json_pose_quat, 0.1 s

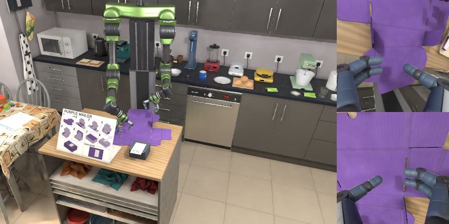R 592 -78 46, -1 10 -99, 8 -99 -10, 40, tips 0 -29 129, 12 28 131, -12 28 131. L 387 94 109, 13 -38 -91, -5 -92 38, 39, tips 0 29 129, 12 -27 131, -12 -28 131. Base. Camera 2263 233 1249, -85 1 -52, -1 100 4
{"right": {"position": [0.592, -0.078, 0.046], "rotation": [0.052, -0.998, -0.041, 0.003], "gripper": 0.040, "thumb": [0.000, -0.029, 0.129], "index": [0.012, 0.028, 0.131], "middle": [-0.012, 0.028, 0.131]}, "left": {"position": [0.387, 0.094, 0.109], "rotation": [0.194, 0.978, -0.011, 0.070], "gripper": 0.039, "thumb": [0.000, 0.029, 0.129], "index": [0.012, -0.027, 0.131], "middle": [-0.012, -0.028, 0.131]}, "base": [0.000, 0.000, 0.000]}

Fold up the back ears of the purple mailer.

{"right": {"position": [0.592, -0.078, 0.045], "rotation": [0.052, -0.998, -0.041, 0.002], "index": [0.012, 0.028, 0.130]}, "left": {"position": [0.383, 0.092, 0.108], "rotation": [0.197, 0.978, -0.012, 0.070], "index": [0.012, -0.028, 0.131]}}
